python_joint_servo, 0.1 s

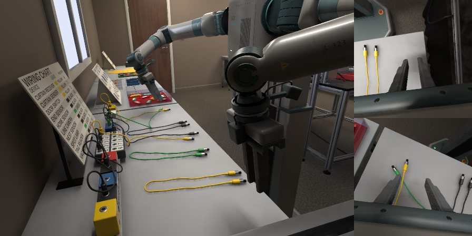R joints 81 61 -104 108 96 -89 32, 428 -384 101, -41 -2 -91, -24 97 8, 64. L joints 100 87 -119 122 86 -81 36, 360 497 128, -17 0 -99, 0 100 0, 24. Torso joints 798. Base. Camera 624 841 447, -22 -90 -36, -96 26 -6
right.servo_j([1.422, 1.066, -1.808, 1.888, 1.683, -1.551, 0.553])
right.gripper.move(0.064)
left.servo_j([1.737, 1.511, -2.079, 2.134, 1.497, -1.412, 0.625])
left.gripper.move(0.024)
torso.move(0.798)
base.move(0.000, 0.000, 0.000)

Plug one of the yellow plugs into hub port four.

right.servo_j([1.355, 1.035, -1.861, 1.778, 1.723, -1.620, 0.565])
